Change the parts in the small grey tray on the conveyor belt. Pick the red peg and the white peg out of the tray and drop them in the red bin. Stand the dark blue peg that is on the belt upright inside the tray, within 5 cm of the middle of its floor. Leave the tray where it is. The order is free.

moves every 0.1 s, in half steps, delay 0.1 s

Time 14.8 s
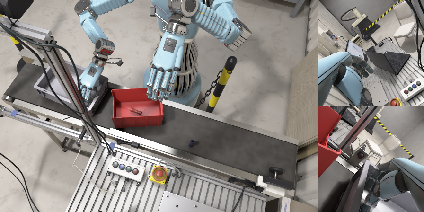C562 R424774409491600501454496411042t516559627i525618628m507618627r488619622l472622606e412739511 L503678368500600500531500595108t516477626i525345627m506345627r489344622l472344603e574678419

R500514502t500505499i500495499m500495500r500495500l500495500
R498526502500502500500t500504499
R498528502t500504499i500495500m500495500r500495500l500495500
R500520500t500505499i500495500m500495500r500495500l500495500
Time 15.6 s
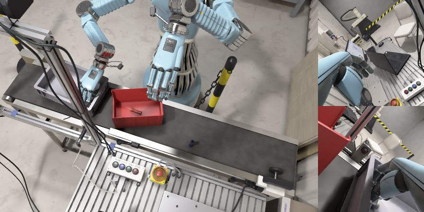C562 R424780409491600501454496412020t516570627i525607627m507607627r488608622l472611606e413742512 L503678368500600500531500595108t516477626i525345627m506345627r489344622l472344603e574678419

Ri500495500m500495500r500495500l500495500
Ri500495500m500495500r500495500l500495500
Ri500495500m500495500r500495500l500495500
Rt500497501i499500500m499500500r500494500l500494500
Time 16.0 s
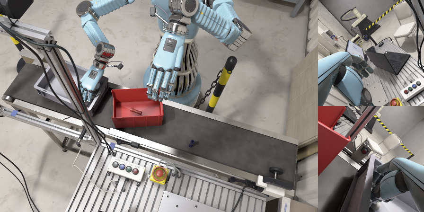C562 R424780409491600501454496412011t516574627i525602627m507602627r488602623l472604606e413742512 L503678368500600500531500595108t516477626i525345627m506345627r489344622l472344603e574678419

Rt500499500i499499500
Rt500501500m500501500r500499500
Rt500503500i500495500m501496500r500499500l500496500
Rt500504498
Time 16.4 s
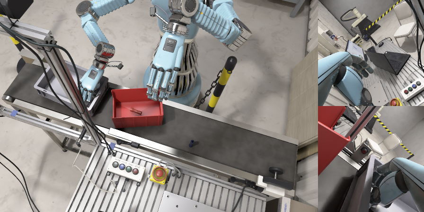C562 R424780409491600501454496412012t516572628i525601627m506602627r488599623l472600606e413742512 L503678368500600500531500595108t516477626i525345627m506345627r489344622l472344603e574678419

R500496502t500504497
R496472502t500505497
R494440501
R500414496502500498500t501504499l500499500e486452482
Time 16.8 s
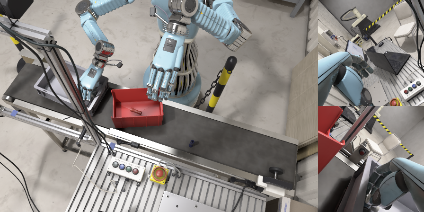C562 R423773409491600501453496412010t516573626i525600628m507600628r488598623l472597606e412738511 L503678368500600500531500595108t516477626i525345627m506345627r489344622l472344603e574678419

R509402493503502496500i499496499e490450467
R534408486503504496500e501464447
R562422482503504496500
R584444479503502494500
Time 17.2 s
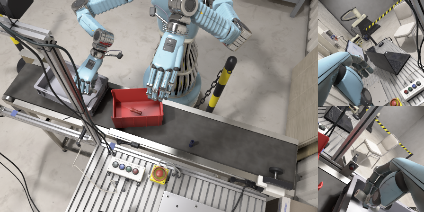C562 R430754407494600503451500413010t516573626i525600628m507600628r488598623l472596606e412730501 L503678368500600500531500595108t516477626i525345627m506345627r489344622l472344603e574678420

R598464480503502494500
R604480481503502496500
R607492483503502496500
R607504483503502496500e554504419
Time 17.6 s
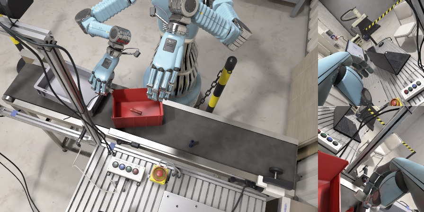C562 R452749402498600505450504414010t516573626i525600628m507600628r488598623l472596606e421732482 L504678368500600500531500595108t516477626i525345627m506345627r489344622l472344603e574678420

R607514483503502496500e549486427
R605524483501502494500e544470436
R599536484501502494500e541466444
R585554485503502494500e539476455
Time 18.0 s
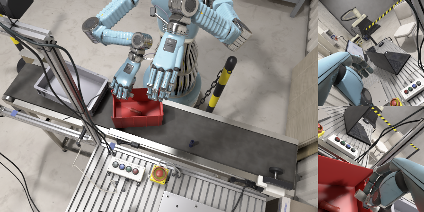C562 R475755399502600507448507415010t516573626i525600628m507600628r488598623l472596606e432727467 L504678368500600500531500595108t516477626i525345627m506345627r489344622l472344603e574678420

R569564487503502494500e538502467
R543564493e528526484
R522556497e516530498
R508532501500500498500
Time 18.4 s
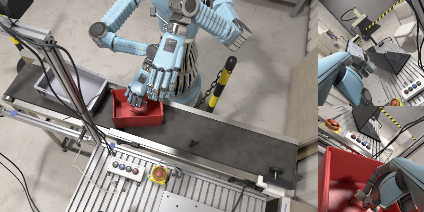C562 R486769397505600509447510416010t516573626i525600628m507600628r488598623l472596606e438730462 L503678368500600500531500595108t516477626i525345627m506345627r489344622l472344603e574678420

R502510502
hold
hold
R500496500t500502499i500498499
R500494500t500499500i500499500m500499500
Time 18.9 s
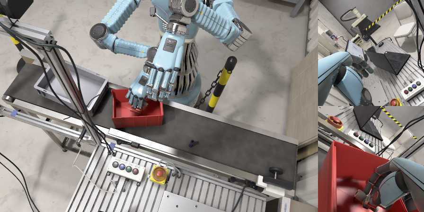C562 R486769397505600508447510416010t516573626i525600628m507600628r488598623l472596606e438730463 L503678368500600500531500595108t516477626i525345627m506345627r489344622l472344603e574678420

R500492500t500498500i500502500m500502500r500502500l500502500
R500488500t500497502i500505500m500505500r500505500l500505500
R506470499t500493501i500513500m500514500r500515500l500513501
R515448494498498500500t500489501i500517500m500516500r500515500l500516501
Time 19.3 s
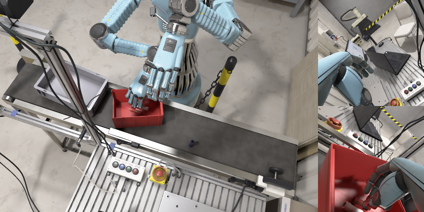C562 R487766396505600508447510416020t516569628i525605628m507605628r488604623l472602607e439729462 L503678368500600500531500595108t516477626i525345627m506345627r489344622l472344603e574678419

R534436484496490502500m500513500r500513500l501513500
R553434473495484505500m500507499r500508500l501513499
R570446461495480505500e546462462
R578462450493478505500t501501499l500506499e554466463
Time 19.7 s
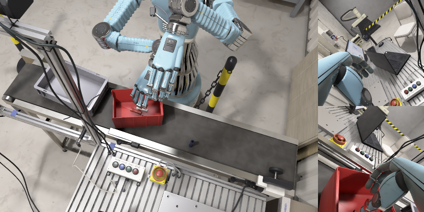C562 R497753390502600505456506410044t515558629i525618628m507618627r488618623l473620607e446721455 L503678368500600500531500595108t516477626i525345627m506345627r489344622l472344603e574678419

R580480444493478505500t501502498
R581494441491480505500
R579506440491480505500
R579516438491478505500
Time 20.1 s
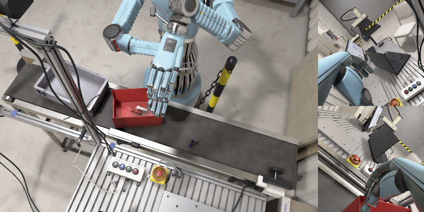C562 R515751377497600500471499404042t516560627i525618628m507619627r488619623l472622606e460718448 L504678368500600500531500595108t516477626i525345627m506345627r489344622l472344603e574678420

R577526440491478505500
R575534440490478503500e559508487
R571540441490478503500e557510491
R570544445490478503500e562514492
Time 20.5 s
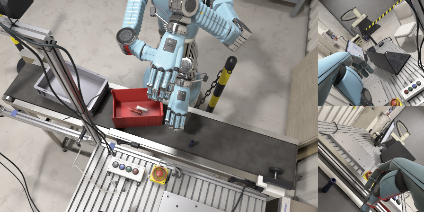C562 R533759362493600494489493401042t516560627i525618628m507619627r488619623l472622606e474719445 L504678368500600500531500595108t516477626i525345627m506345627r489344622l472344603e574678419

R566550449488480503500
R561552454490482503500
R550546464492486503500
R537536473
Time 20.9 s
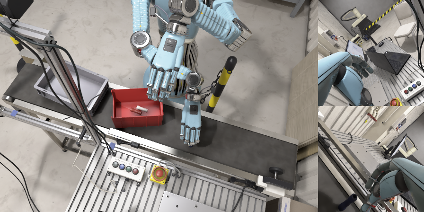C562 R544768353491599489500489401042t516560627i525618628m507619627r488619623l472622606e489723445 L504678368500600500531500595108t516477626i525345627m506345627r489344622l472344603e574678420

R519522488
R506508497
hold
hold
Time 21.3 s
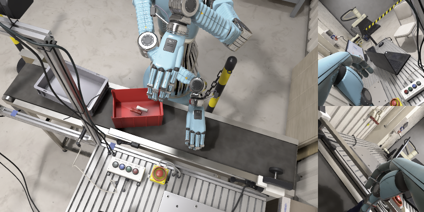C562 R547771351491599488501488401042t516560627i525618628m507619627r488619623l472622606e493724445 L503678368500600500531500595108t516477626i525345627m506345627r489344622l472344603e574678419

R498500500498512496500e510492499
R496498500497522494500e524482499
R498498502497526492500e534480500
R498498502497528492500
